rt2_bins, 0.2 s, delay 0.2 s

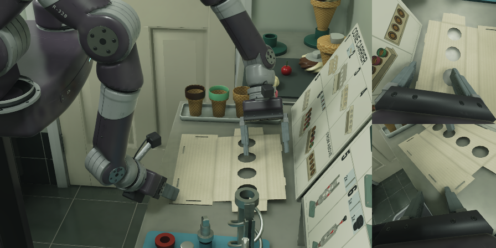R 319 -60 19, 37 60 -71, 86 -51 2, 53. L 555 88 37, 10 -58 -81, -99 1 -13, 86. Base. Camera 491 -1043 777, -10 85 -51, 99 10 -3

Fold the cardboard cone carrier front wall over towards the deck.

0 128 128 128 128 128 128 112 128 128 127 128 130 129 23 128 128 128
